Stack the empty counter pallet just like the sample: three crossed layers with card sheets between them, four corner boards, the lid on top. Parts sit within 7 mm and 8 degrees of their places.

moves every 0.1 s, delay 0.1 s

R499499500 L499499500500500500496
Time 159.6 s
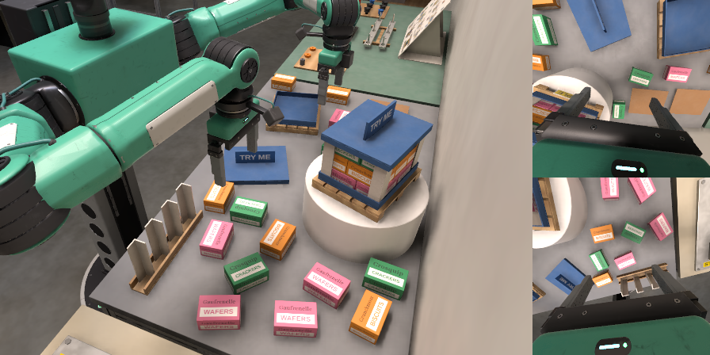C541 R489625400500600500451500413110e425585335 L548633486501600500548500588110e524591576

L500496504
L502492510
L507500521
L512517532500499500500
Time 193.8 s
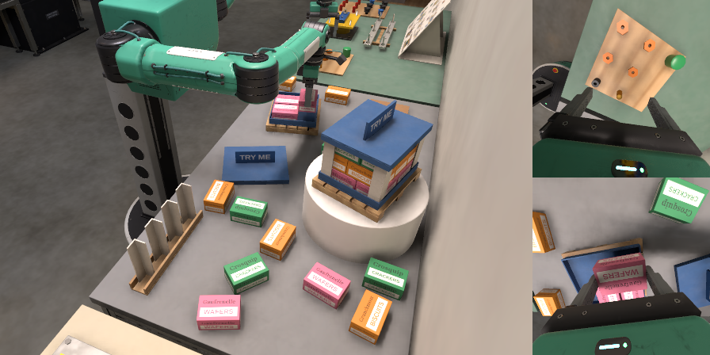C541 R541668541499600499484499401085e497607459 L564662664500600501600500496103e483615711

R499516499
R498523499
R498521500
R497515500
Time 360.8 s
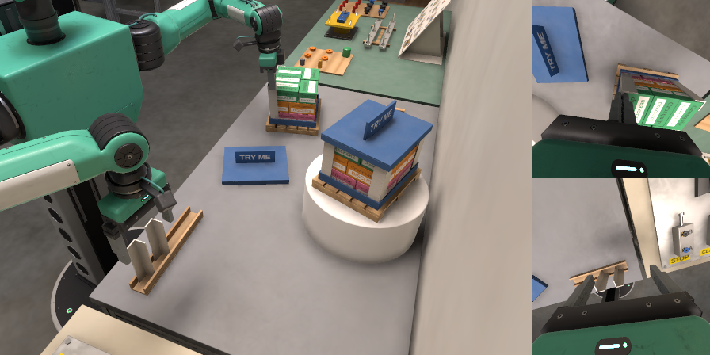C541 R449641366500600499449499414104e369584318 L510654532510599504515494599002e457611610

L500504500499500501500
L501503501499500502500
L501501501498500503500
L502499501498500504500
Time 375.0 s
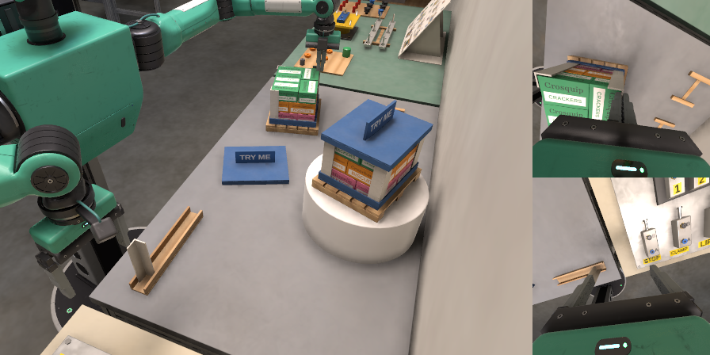C541 R435632344500600499449499414104e347588315 L552656569500600499599499484002e465611606

L498498499500500500500
hold
hold
hold
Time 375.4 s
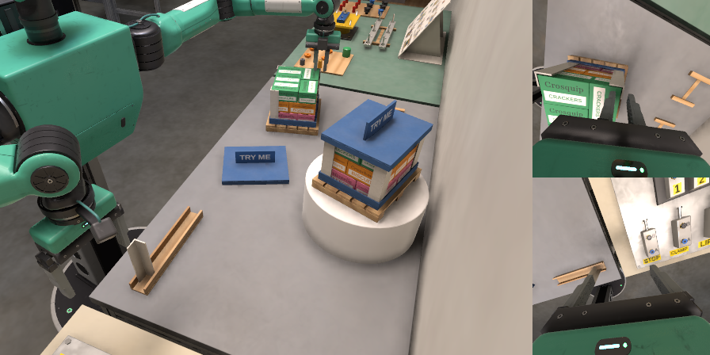C541 R435632344500600499449499414104e347588315 L552656569500600499599499484022e465611605

R496496495 L496493496
R491492487500501500500 L491484489500499500500
R485489478500502500500 L483482475500496499500
R480488471500503500500 L474488460500492499500
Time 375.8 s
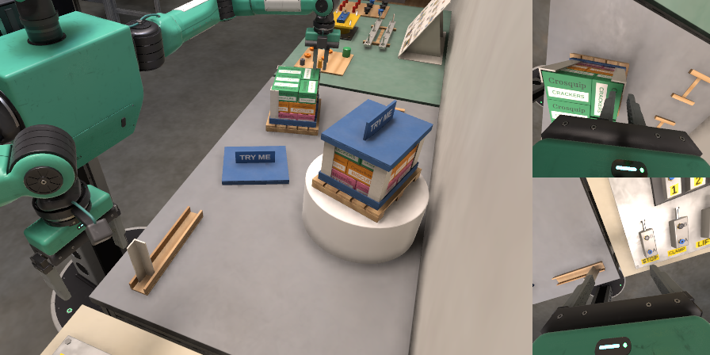C541 R434630342500600499448499414104e345588315 L551653567500600499599500485022e465611606

R480488469500504500500 L469495451500490500500
R482489471500503500500e482501502 L467499449500489501500
R484491475500503500500 L467500448500489501500
R486492479 L467500447500489500500
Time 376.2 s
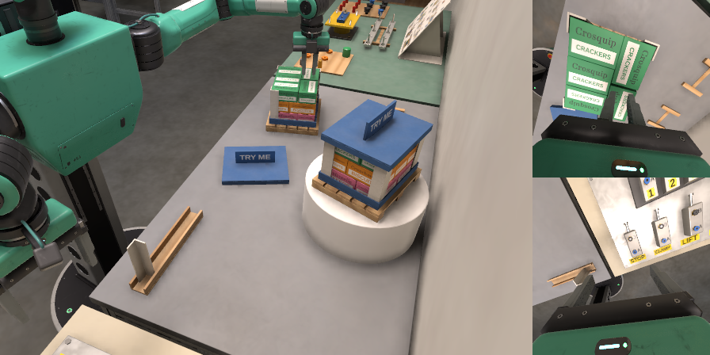C541 R426626329500600499444499417104e336590316 L538650547501600499600499499022e465610606

R490495486500501500500 L467501447500489500500
L467501447500489500500
L467501448499489500500
L467501448499489500500
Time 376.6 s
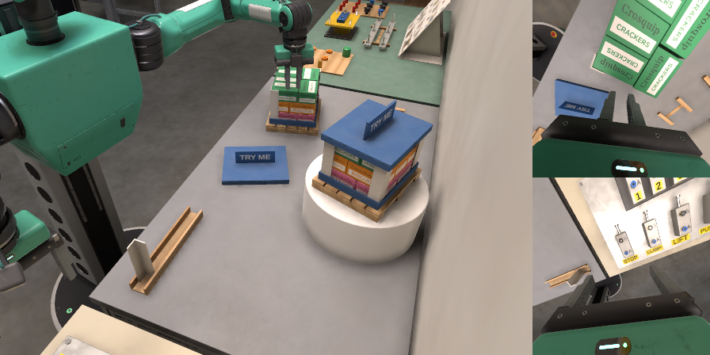C541 R422623323500600500443500418104e332592316 L524650524502600500599498516022e472611601

Re502499500 L467501447500489501500e533499474
L467501447500489501500
L467500447500488500500
L467501448499488500500
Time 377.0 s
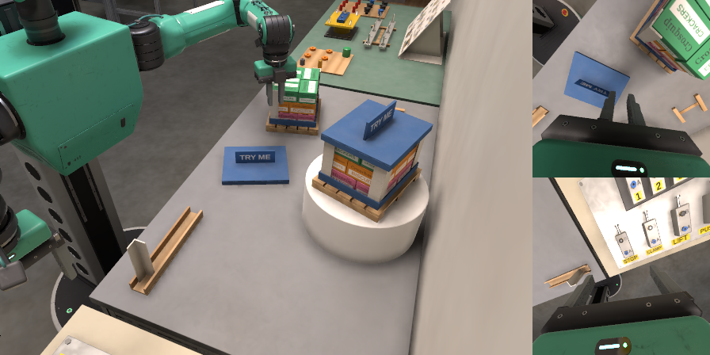C541 R422623323500600499443500418104e332591316 L510651501502600500595498532022e486611591

L467501448499489500500
L467501448499489500500
R499499500 L467500448500489500500
L468500448500489500500e532495437
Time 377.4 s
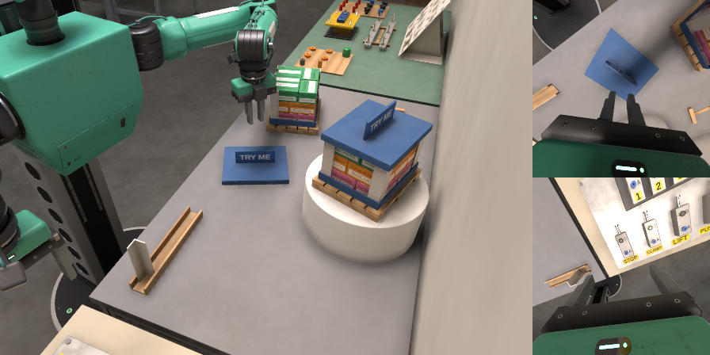C541 R422623323500600499443500418104e332591316 L495652478502600500588498548022e502611570

L468500448499489500500
L468500448499489500500
L467501448499489501500
L468501448499489501500
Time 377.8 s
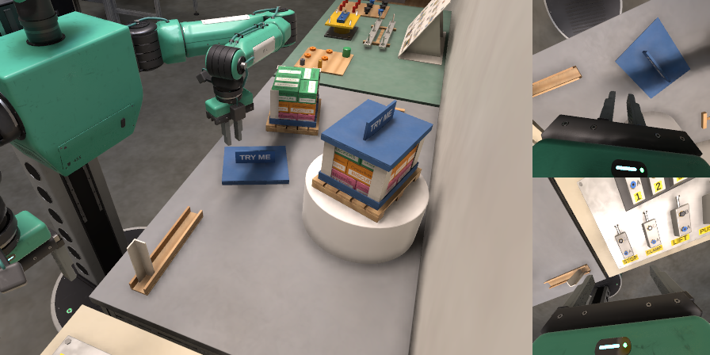C541 R422623323500600499443500418104e332591316 L480652454502600501578498562022e514609540

L468501449499489500500
L468500449499489500500e498493431
L468500449499489500500
L468500448499489500500
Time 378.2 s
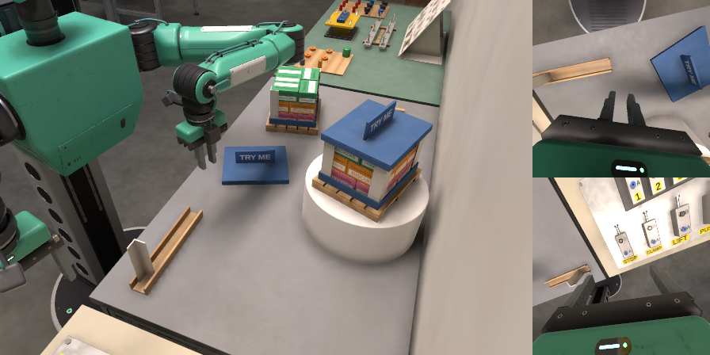C541 R422624322500600500443500418104e332592316 L466653431502600501567498575022e516607509

L468500448499489500500
L469500449499489500500
L470501451499489500500
L471501453499490500500
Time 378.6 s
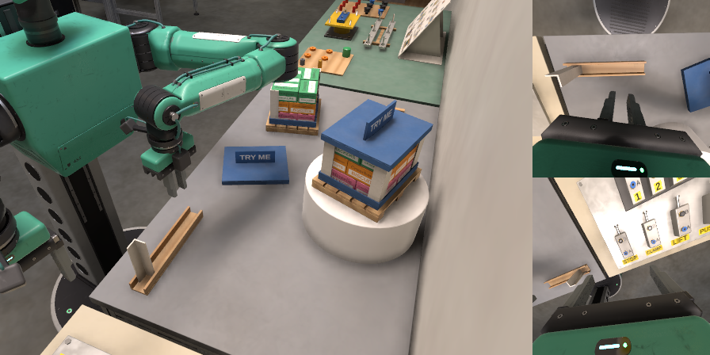C541 R422624322500600500443500418104e332592316 L451653408502600501553498585022e509605480

L474502459499491500500
L479502465499492500500
L484504473499494500500
L489506481499496500500e487500482
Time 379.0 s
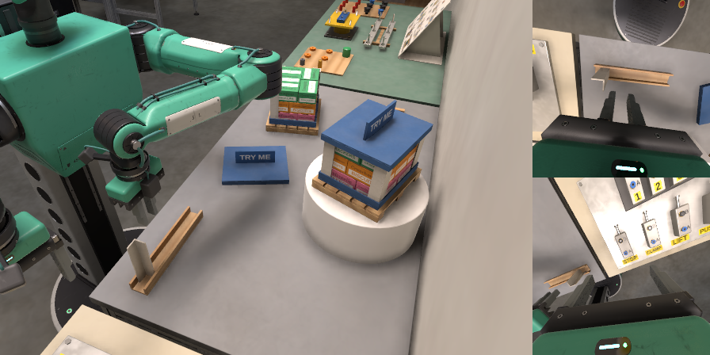C541 R422624322500600500443500418104e332592316 L439654390502600502541498591022e498605461

L494507489
L498505497
L499503501
hold
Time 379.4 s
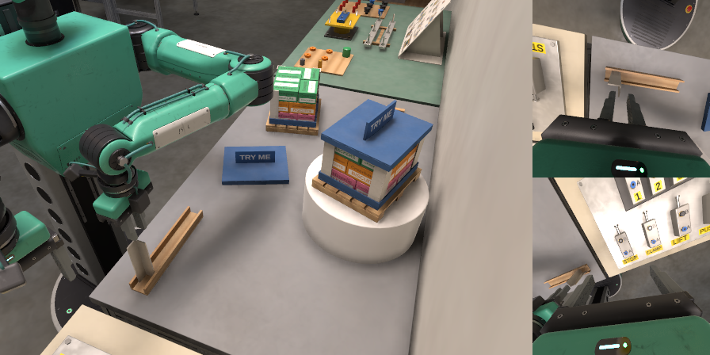C541 R422624322500600500443500418104e332591316 L436657384502600501537498593022e494606456

hold
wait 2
L501499502
L501500503
L500500503
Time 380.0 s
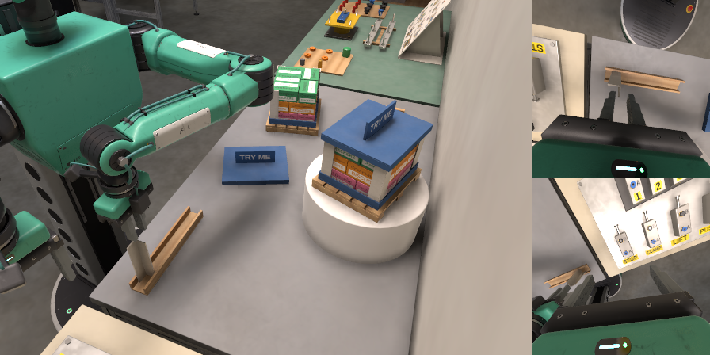C541 R422624322500600500443500418104e332591316 L436658384502600501537499593022e495606456

hold
hold
L501506499499499500495
L501513498498499499500
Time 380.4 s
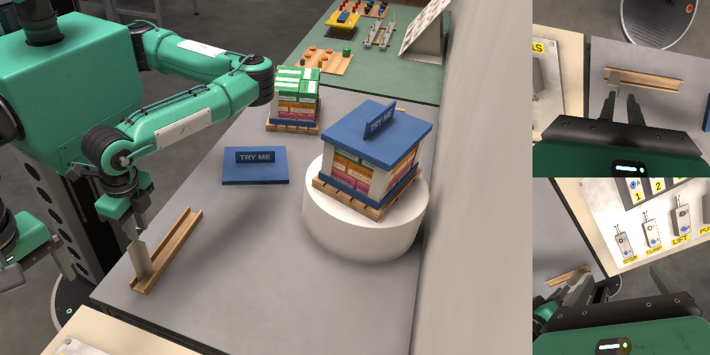C541 R422624322500600500443500418104e332591316 L436658384502600501537499593020e495606456

L501514499
L500510500
L500505501
L499501501
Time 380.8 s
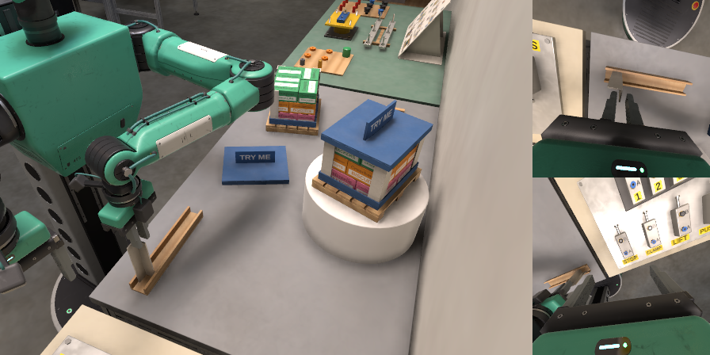C541 R422624322500600500443500418104e332591316 L437664383502600499537500593017e495609456

hold
hold
L500499502500500500483
hold
hold
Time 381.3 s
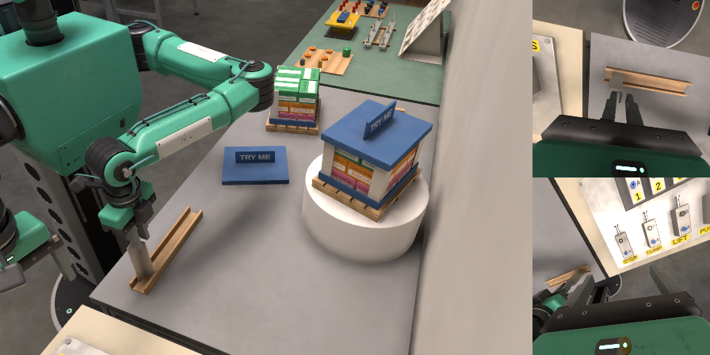C541 R422624322500600500443500418104e332591316 L437664383502600499537500593009e495609456

hold
L500497501
L500488501
L500480502
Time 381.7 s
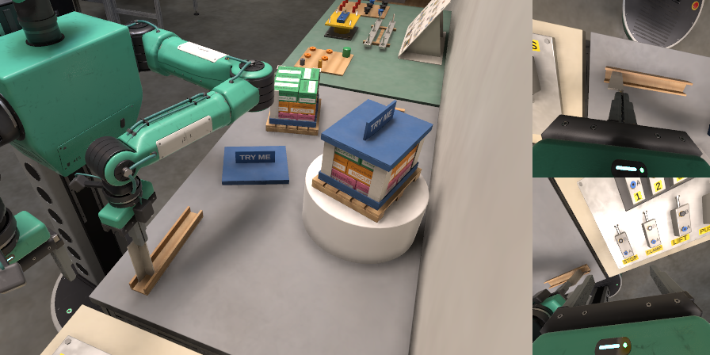C541 R422624322500600500443500418104e332591316 L437663383502600499537500593002e495609456

L502479504500502500500
L505482508500504500500
L510486511499507500500
L513489514499509500500
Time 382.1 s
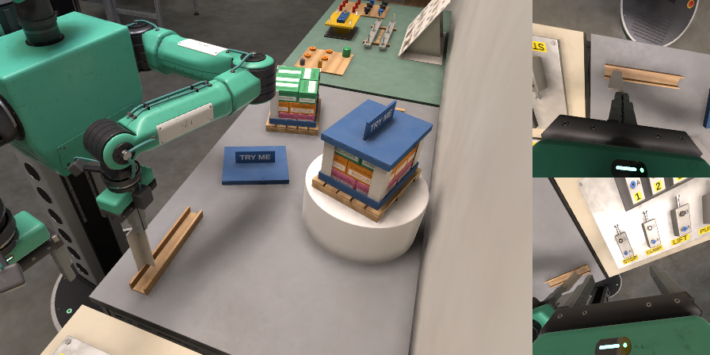C541 R422624322500600500443500418104e332591316 L438655385502600499541500591002e496605457

L516491519500512500500
L521493525500515500500
L527494532500519500500e520499535
L531494538500523500500e522500543
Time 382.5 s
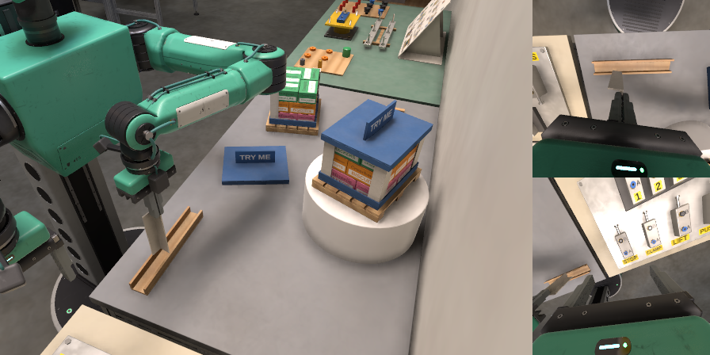C541 R422624322500600500443500418104e332591316 L447651393502600498559501581002e502605467

L535494544500526501500e523503552
L537495547500527501500
L538495547500528501500
L538495547500529501500
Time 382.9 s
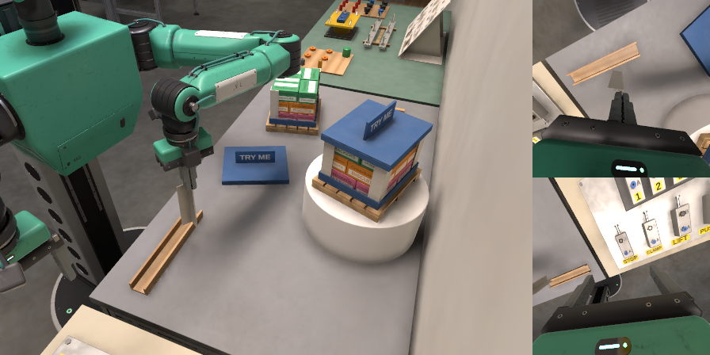C541 R422623323500600500443500418104e332591316 L463649412500600496585502552002e512605489

L538496548500529501500
L538496548500528501500
L538496548500528501500e500505560
L538496548500529500500e496502559
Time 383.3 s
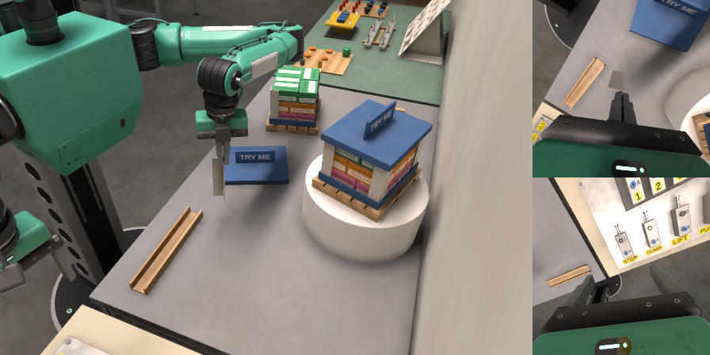C541 R422624323500600500443500418104e331591316 L480647432496600496599504511002e516609517

L537496548500529500500
L538496549501529501500
L538496549501529501500
L537496548501529501500
